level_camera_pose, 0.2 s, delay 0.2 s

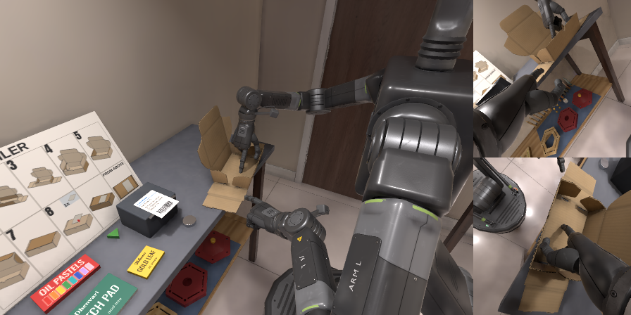R 65 527 847, 27 86 43, -45 51 -73, 5, tips 53 73 96, 27 146 93, 5 40 64, -10 37 59, -24 37 54. L 78 595 527, -18 95 25, 55 31 -78, 3, tips 56 -74 94, 26 -143 97, 5 -40 64, -10 -38 59, -21 -37 54. Base. Camera 1364, 1 55 84, 100 -1 0
R516632462527586543455551427005t500500500i500500500m500500500r500500500l500500500 L520649382482595525555531422003t500500500i500500500m500500500r500500500l500500500 B500500500

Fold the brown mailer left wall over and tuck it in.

R517633462529584546455554429000t501501499i503488512r500499500l500499500 L521654381483595526552531420002i501500499m500501500r500501500
